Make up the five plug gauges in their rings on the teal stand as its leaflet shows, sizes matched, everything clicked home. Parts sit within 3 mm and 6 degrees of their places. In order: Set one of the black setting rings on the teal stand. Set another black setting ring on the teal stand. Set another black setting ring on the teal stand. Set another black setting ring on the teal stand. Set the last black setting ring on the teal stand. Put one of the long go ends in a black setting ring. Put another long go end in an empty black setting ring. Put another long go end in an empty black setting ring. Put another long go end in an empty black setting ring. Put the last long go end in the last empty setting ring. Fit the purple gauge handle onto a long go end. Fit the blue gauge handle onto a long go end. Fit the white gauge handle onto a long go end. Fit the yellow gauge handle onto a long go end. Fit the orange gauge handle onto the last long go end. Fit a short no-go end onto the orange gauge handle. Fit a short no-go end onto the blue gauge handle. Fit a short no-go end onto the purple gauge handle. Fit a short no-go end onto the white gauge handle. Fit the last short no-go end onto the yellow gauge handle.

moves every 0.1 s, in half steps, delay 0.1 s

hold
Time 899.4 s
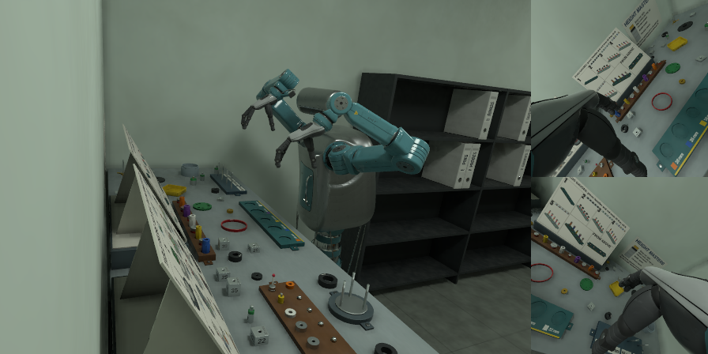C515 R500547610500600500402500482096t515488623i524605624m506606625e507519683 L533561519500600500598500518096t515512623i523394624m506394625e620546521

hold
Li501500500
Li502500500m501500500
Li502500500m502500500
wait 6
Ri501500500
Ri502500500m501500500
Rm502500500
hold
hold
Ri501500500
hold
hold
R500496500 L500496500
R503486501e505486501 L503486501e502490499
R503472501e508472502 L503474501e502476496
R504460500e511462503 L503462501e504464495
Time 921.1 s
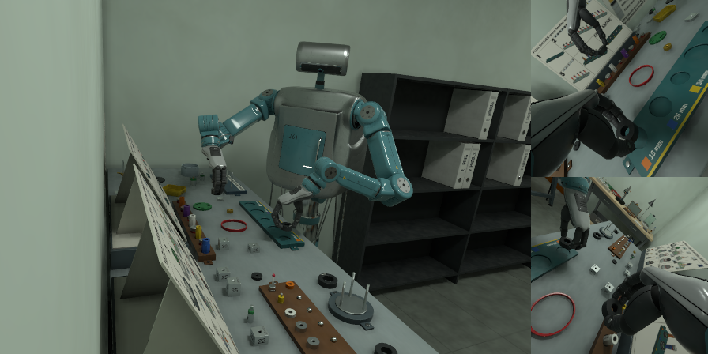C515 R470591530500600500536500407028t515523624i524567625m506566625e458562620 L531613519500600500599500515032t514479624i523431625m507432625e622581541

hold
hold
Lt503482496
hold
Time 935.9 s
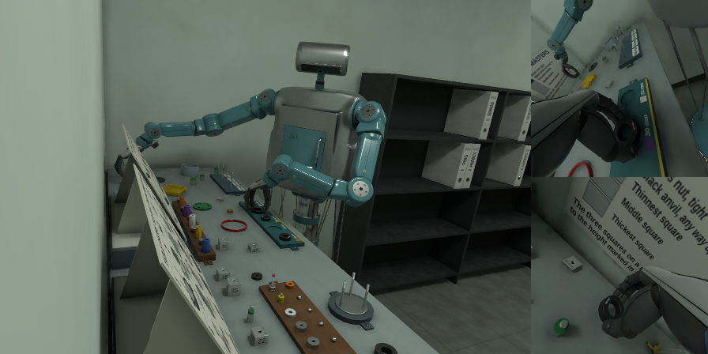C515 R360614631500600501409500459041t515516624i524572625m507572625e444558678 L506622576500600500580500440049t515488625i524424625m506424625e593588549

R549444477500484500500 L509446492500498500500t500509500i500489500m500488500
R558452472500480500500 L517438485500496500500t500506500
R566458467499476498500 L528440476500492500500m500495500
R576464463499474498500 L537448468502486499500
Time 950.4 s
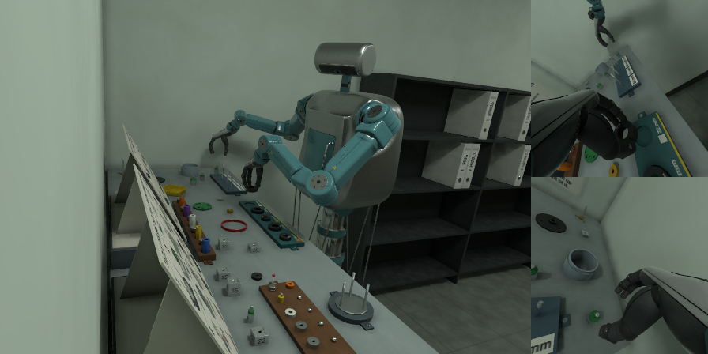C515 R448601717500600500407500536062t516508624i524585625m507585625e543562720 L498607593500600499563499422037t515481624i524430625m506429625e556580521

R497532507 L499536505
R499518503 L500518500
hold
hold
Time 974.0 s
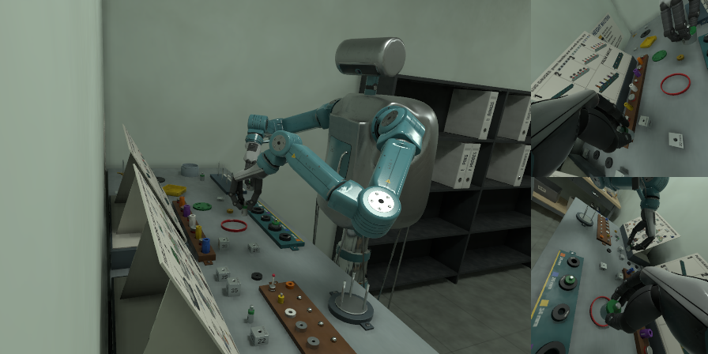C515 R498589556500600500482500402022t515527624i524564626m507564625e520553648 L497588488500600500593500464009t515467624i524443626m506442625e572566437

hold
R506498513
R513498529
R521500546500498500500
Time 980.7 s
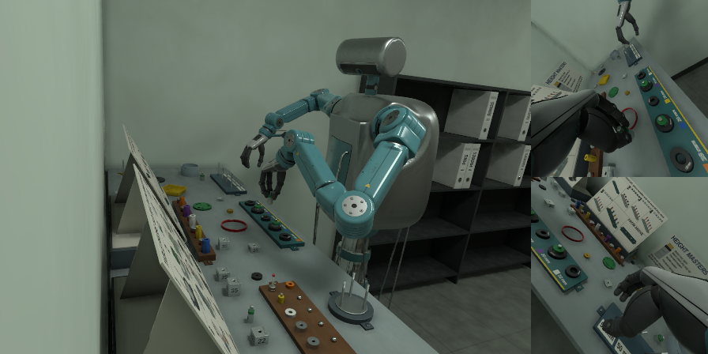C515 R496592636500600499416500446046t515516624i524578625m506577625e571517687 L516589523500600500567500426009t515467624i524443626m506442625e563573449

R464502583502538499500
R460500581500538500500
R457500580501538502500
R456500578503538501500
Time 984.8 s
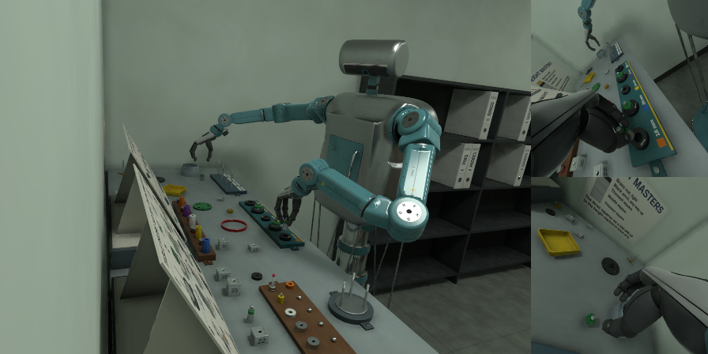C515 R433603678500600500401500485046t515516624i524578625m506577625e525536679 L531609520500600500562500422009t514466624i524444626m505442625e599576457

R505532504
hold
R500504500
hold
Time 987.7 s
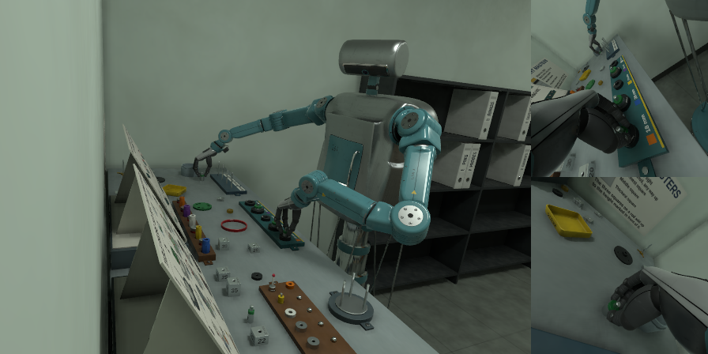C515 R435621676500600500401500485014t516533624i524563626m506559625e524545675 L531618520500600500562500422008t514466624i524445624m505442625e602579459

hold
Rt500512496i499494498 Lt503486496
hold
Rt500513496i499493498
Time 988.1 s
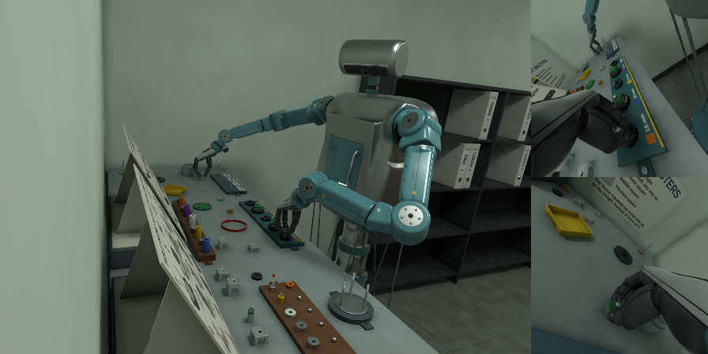C515 R435621676500600500401500485013t516532624i524563625m506558625e524545675 L531619520500600500562500422008t514466624i524445624m505442625e603579459

Rm500494497
hold
Rt500513496
Rt500514496
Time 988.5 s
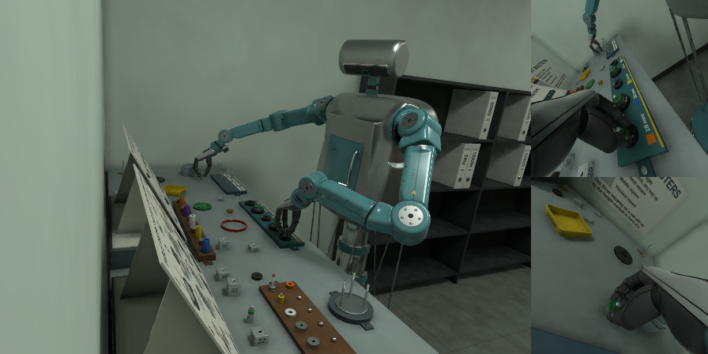C515 R435621676500600500401500485013t515533624i524563625m506558625e524545675 L531619520500600500562500422008t515467624i524445624m505442625e603579459

R500498500i498492498 Lt502489497i499505499m500506498
R499482498m500494497 Lt501496499i500502499m500502499
R500464496t501514495m500493497 L501500502t500501500i500499500m500499500
R500446488500498500500t501515495i498491497 Lt500501500i500498500m500498500
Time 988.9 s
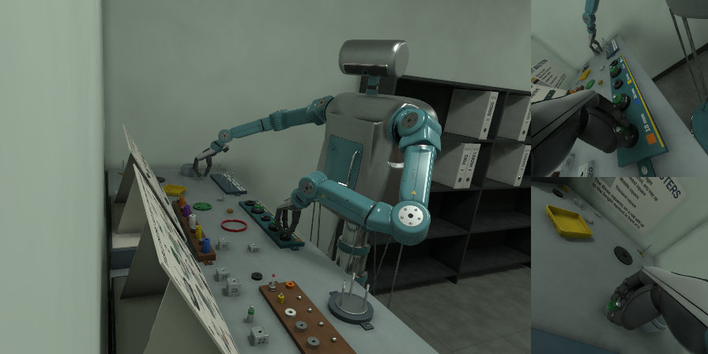C515 R434619675500600500401500485013t515533624i524563625m506558625e524544676 L531619520500600500562500422009t515467624i525445625m505442625e603579459

R500438477500496500500 L500496500t500501500i500498500m500498500
R498436462500490500500 L500478500t500502500i500497500m500498500
R496442447500484500500 L499460498t500505500i500493500m500494500
R498450431500478500500 L498448492t500511500i500487501m501489500
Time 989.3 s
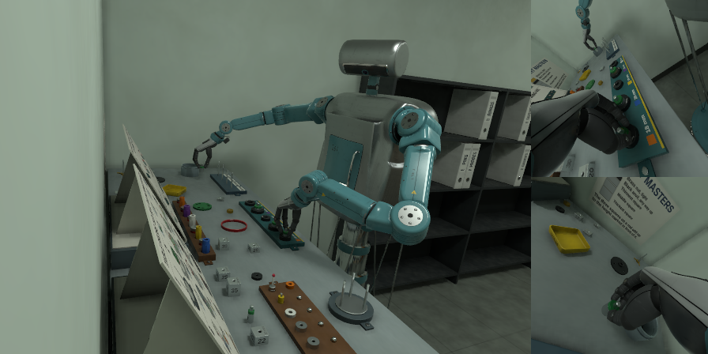C515 R434607671500600500402500482012t515533624i524563625m506558625e526538679 L532617521500600500562500422014t514469624i525442624m505439625e602579459

R501458420500472500500 L498442485500498500500t501509500i500487501m501490500
R506462410497466499500 L494442471500496500500m501493500
R511468399499464498500 L490448457500492500500i499496500
R518474395500462500500e487500489 L486454443500486500500
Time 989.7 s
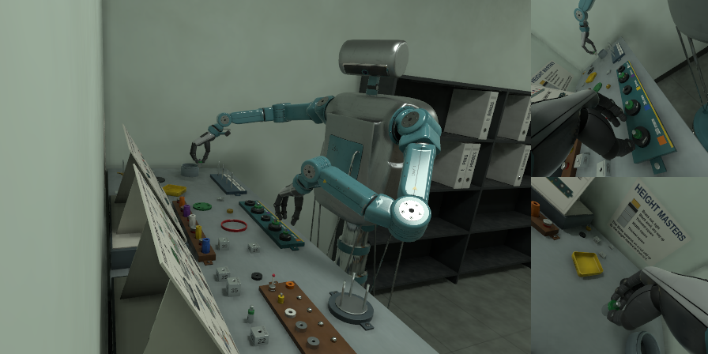C515 R435598654500600500407500462012t515533624i524563625m506558625e525536679 L531605517500600500563500423036t515479624i525428625m506428625e600574455

R527482395500462500500e490498492 L484460432500482500500
R536486398500462500500 L482468420500476500500
R546490402499462498500 L479474408500472500500
R558494406497462499500 L476478400500470500500
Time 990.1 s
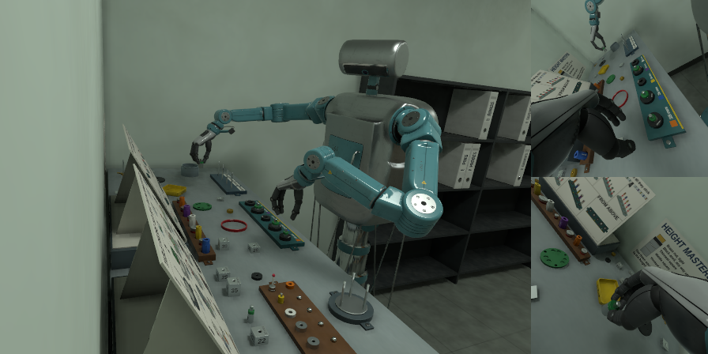C515 R440593632500600501421500438012t515533624i524563625m506558625e523536677 L528597503500600500573500432038t515480624i524427625m506427625e603568449

R566500413497462499500 L476484395500468500500
R576502421500464500500 L477488392500468500500
R583504428500464500500 L476492391500468500500
R589508439499462498500 L475496389498466501500
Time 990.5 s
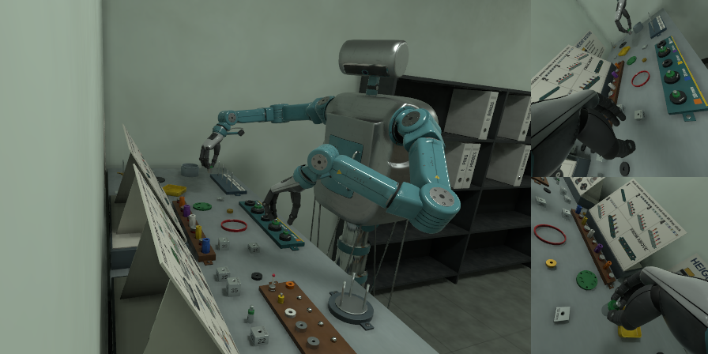C515 R454593613499600500442500419012t515533624i524563625m506558625e523537677 L522593480500600501587500450038t515480624i524427625m506427625e608562444

R595512449499462498500 L474500392498466501500
R600516456499462498500 L474502392497468499500
R601522462499462498500 L476504391499468498500
R597528471499468498500 L476506391500468500500
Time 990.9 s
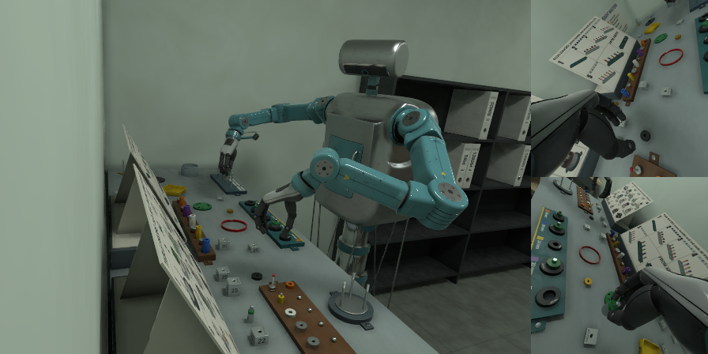C515 R474595601499600500467500406012t515533624i524563625m506558625e525537679 L517592457500600500596500473038t515480624i524427625m506427625e609559442

R591534477499474498500 L476512391498468501500
R577540484499480498500t500514495 L475516393498468501500
R556544492499488498500 L474520396498468501500
R533540496 L476526407498472501500
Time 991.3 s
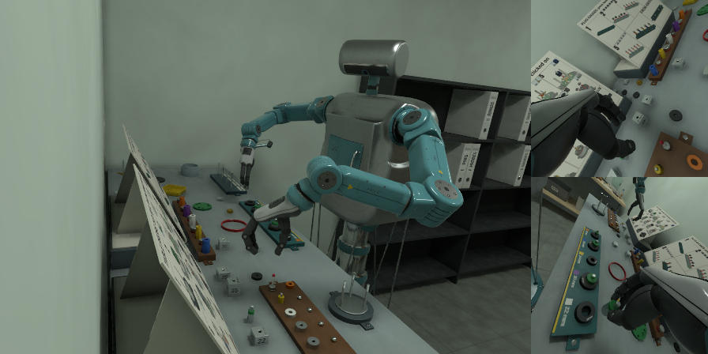C515 R494602596500600500486500401012t515533624i524563625m506558625e528537681 L512595433500600501600500497038t515480624i524427625m506427625e605558442

R515530498 L482534420497478499500
R506516499 L485540437497486499500
R502506499 L489544455498492501500
L493540474
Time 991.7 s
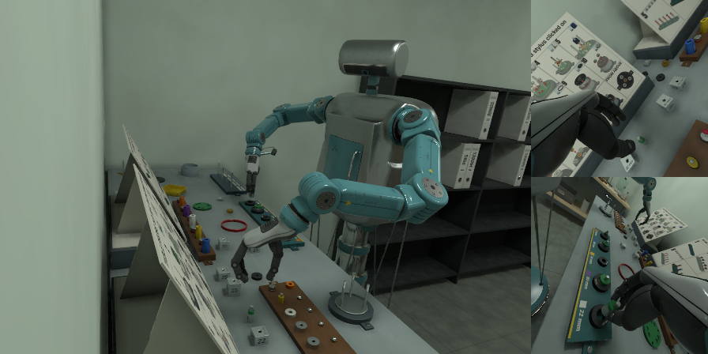C515 R498609595500600500488500401012t514533624i524563625m506558625e528539681 L508601415501600501599499513038t515480624i524427625m506427625e597558444

L495534489
L498518497
hold
L500500500
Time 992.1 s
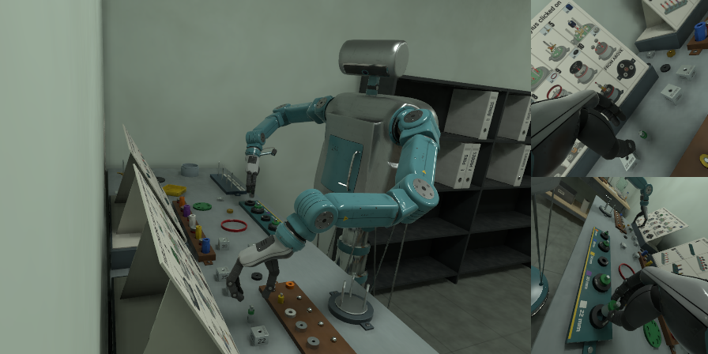C515 R498609595500600500488500401012t514533624i524563625m506558625e528539681 L507608412500600501599500515038t515480624i524427625m506427625e594559446

hold
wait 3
R497512502 L499516510t500494500i500505500m500504500
R495524503 L500534519
R497526502i498490497 L500550519i500505500m500504500
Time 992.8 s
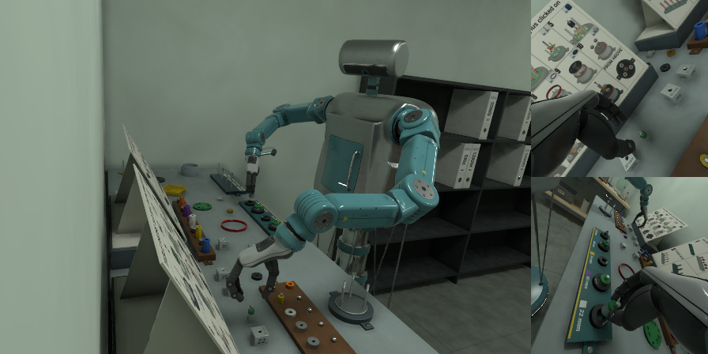C515 R498610595500600500488500401012t514533624i524563625m506558625e528539680 L507609412500600500599500515036t515478624i524428625m506428625e594560446

R498522501 L500554512t500496500i500505500m500504500
R501518502 L500542507t500496500i500505500m500504500
R502512499 L499522503t500496500i500505500m500504500
R500506500 L500510500t500496500i500505500m500504500
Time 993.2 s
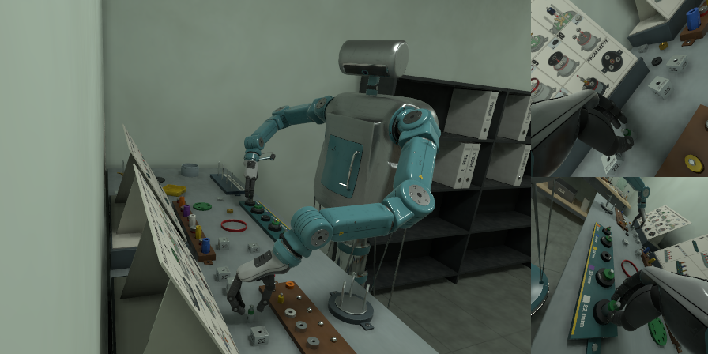C515 R497615595500600499488500401012t514533624i523562625m506558625e528541680 L507619415500600500599500515023t515472624i524435625m506433625e594564449

L500504500t500496500i500505500m500504500
Lt500496500i500505500m500504500
Lt500496500i500505500m500504500
Lt499496500i500505500m500504500
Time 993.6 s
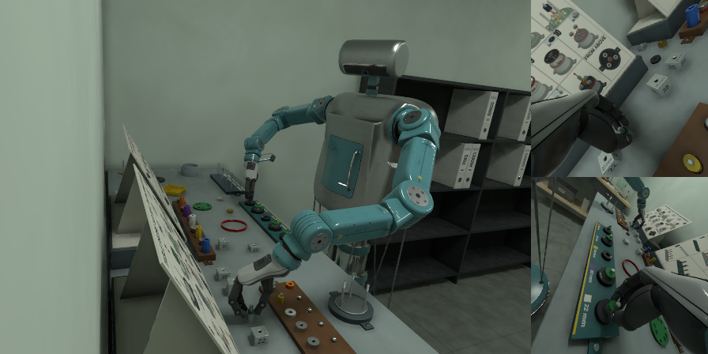C515 R498616595500600500488500401013t514533624i523562625m506558625e527542679 L507621415500600500599500515013t516467624i524441626m506438625e594564449

Lt499496500i500506500m500504500
R500500500 Lt500501500i500501500m500504500
R500506500 Lt501496499i499503499m500501500
R500512500 Lt502489496i499505498m500503498
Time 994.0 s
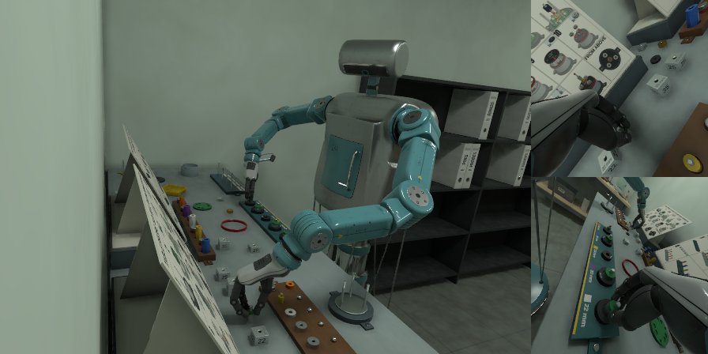C515 R498616595500600500488500401012t514533624i523562625m506558625e527542679 L507621415500600500599500515008t515466625i524445626m506442625e594564449

R500512500 Lt502483494i498507497m500505497
R500510500e495500496
R500508500m500494498 Li498507497m500507497
R500504500
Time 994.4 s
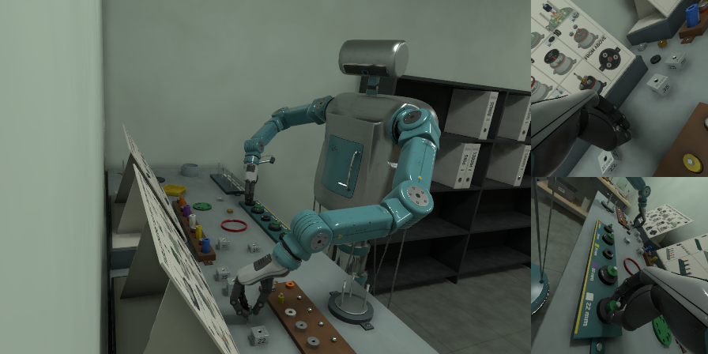C515 R498619595500600500488500401012t514533624i523562625m506558625e527543679 L507621415500600500599500515004t516463624i524446625m506442625e594564449

hold
Lt501486495m499508496
Lt501485495i498508497
hold
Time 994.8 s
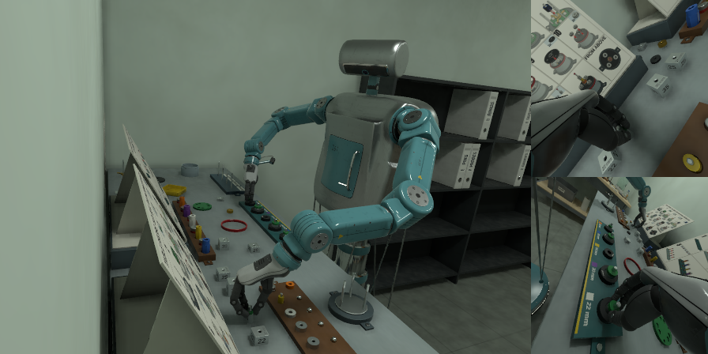C515 R498619595500600499488499401012t514532624i523562625m506558625e527543679 L507621415500600500599500515004t516463624i524446625m506442625e594564449

hold
Rt501508498i499495498m500497499 L500482500
Rt500501500i500499500m500499500 L499462503
R501500502t500499500i500501500m500501500 L500448507
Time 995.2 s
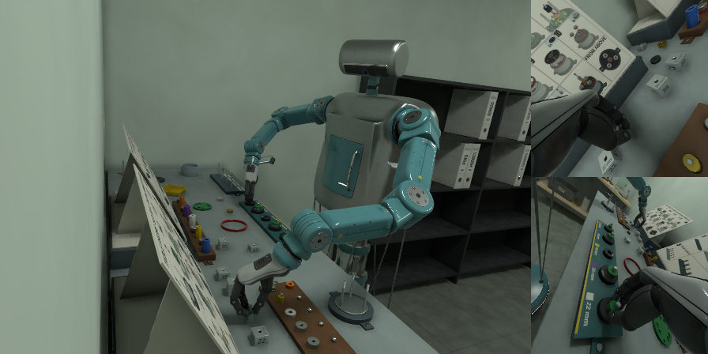C515 R498619595500600499488499401013t514532624i523562625m506558625e527543679 L507618415500600500599500515003t515463624i524447625m505442625e595563448

R501498502t500499500i500502500m500502500 L501442513500502500500
R500484500t500498500i500502500m500503500 L502442522500504500500
R499466498t500498500i500503500m500503500 L503444531500506500500
R494452494t501492500i500508500m500511500 L503448543500508500500
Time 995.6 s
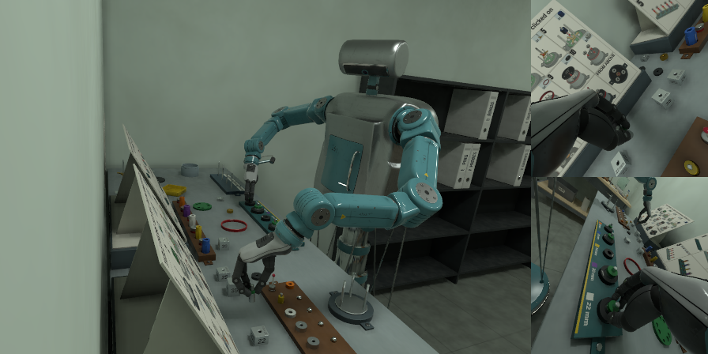C515 R498617595500600500488500401017t514530624i524564625m506560625e527542679 L507608418500600500599500513003t515463624i524447625m505442625e597561446

R487448489t501487500i500513500m500516500 L502450550500510500500
R473452474500502500500m501514500 L504456561502514499500
R460460461500504500500 L505460570502518499500
R445470449502508499500i500501500 L503466582502520499500
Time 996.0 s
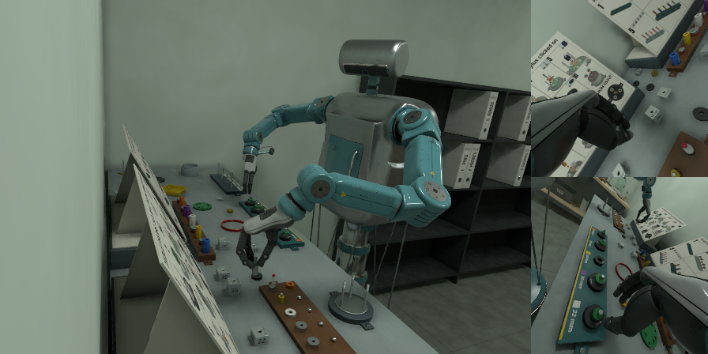C515 R494607593500600499488499401042t515519624i524576625m506575626e526540679 L507597429500600500600500506003t515463624i524447625m505442625e601559444

R433478440500510500500 L504470591500522500500
R427486434500512500500 L504476598500524500500
R425492431501512502500 L505480605502524499500e495502503
R424496429501512502500 L506486606502524499500
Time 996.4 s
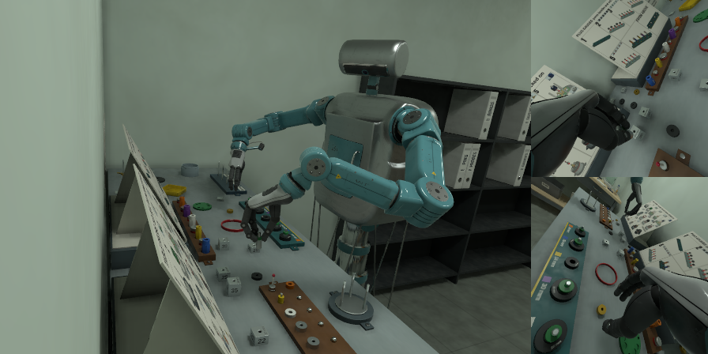C515 R481602580501600500481500402046t515516624i524578625m507578626e516548667 L508590448500600499599500490003t515463624i524447625m505442625e602560444

R424500429499512503500e456518419 L506488606502524499500
R424502429499514503500 L505492609502524499500
R422502430498514501500 L505496609500524500500t500485495m500508496
R422504430500512500500 L505498609500524500500
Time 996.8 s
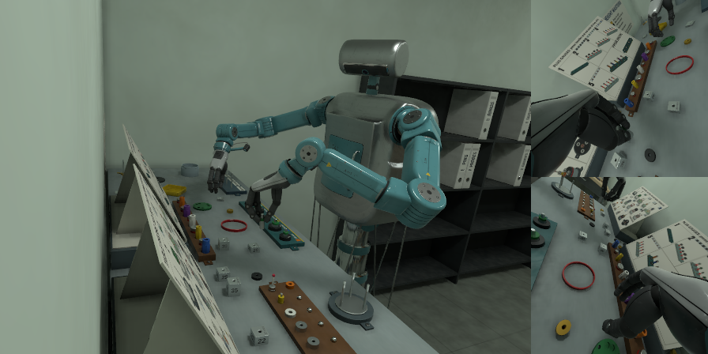C515 R465602565501600500472500404046t515516624i524577625m507578626e507553649 L510588471500600499596500472003t515463624i524447625m505442625e598562446

R425506431501510502500 L505498609503524501500
R434512437499508503500 L505500609503524501500
R443516448499506503500 L505502609502524499500
R460518466499504503500 L505504609502524499500
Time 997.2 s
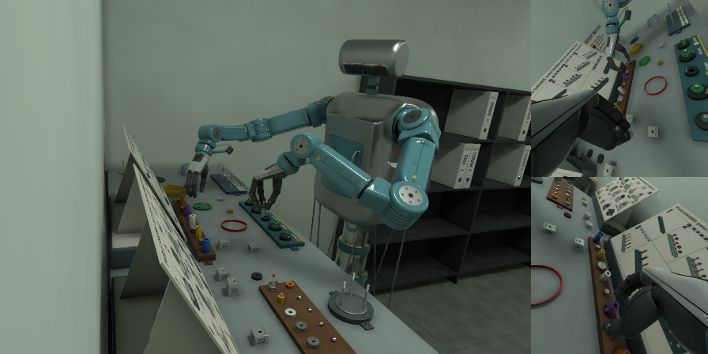C515 R449603550502600500465501406046t515516624i524577625m507578626e501553628 L511588495500600500590500456003t514462624i523447625m505442625e591566452

R478518483 L505504609500524500500
R490512495 L507506608500524500500
L507510608500524500500
L506516606500524500500
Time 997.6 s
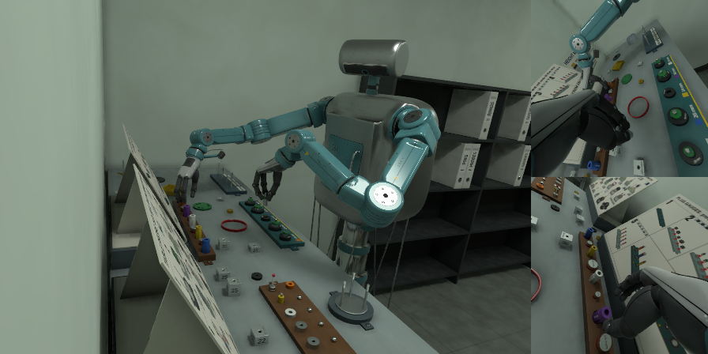C515 R444606545501600500463500407046t515516624i524577625m507578626e500553619 L512589518500600499580500440003t514462624i523447625m506441625e581569461

L505520605501524502500
L505526600503522501500
L506532590502518499500
L506538576500514500500
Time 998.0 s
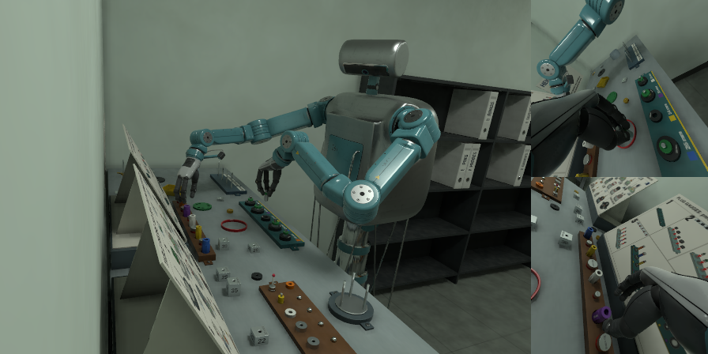C515 R443606545500600500463500407046t515516624i524577625m507578626e500553619 L513593541500600500569500427003t514462624i523448625m506441625e572572473

L504542561501510502500
L502546546501506502500
L502548534
L501542518500502500500t502485495i499506498m500510496
